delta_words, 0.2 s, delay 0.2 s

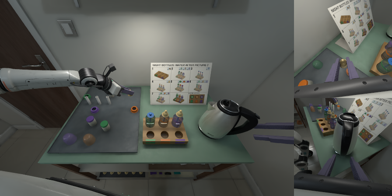R 511 428 219, -60 68 41, 57 0 82, 55. L -106 397 467, 50 71 50, 70 1 -71, 25. Base. Head 12 44. Camera 557, 0 69 72, 100 0 0

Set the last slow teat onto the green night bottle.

R right 0 L right 64 up 12 near 76 cw 12 close 2 B500500500 E499500
